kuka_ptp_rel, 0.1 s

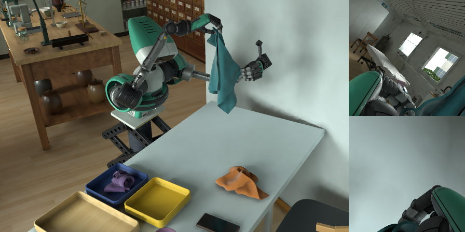R joints 128 38 -53 89 93 -52 15, 525 -13 613, 49 62 -62, 38 49 78, 3, tips 15 39 124, 21 57 126, 4 56 125, -12 51 122, -28 52 109. L joints 83 23 -21 67 119 -74 23, 609 69 411, -49 -86 -10, -83 50 -24, 0, tips 15 -45 122, 20 -57 126, 5 -55 125, -13 -50 122, -28 -52 109. Torso joints 141. Base. Camera 1370 -1425 1075, -55 69 -47, 80 59 -6

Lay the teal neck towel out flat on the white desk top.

R: GRIP(0.0)
L: PTP_REL {A1 -0.08, A2 0.09, A3 0.10, A4 0.10, A5 0.01, A6 -0.07, A7 0.04}
L: GRIP(0.3)
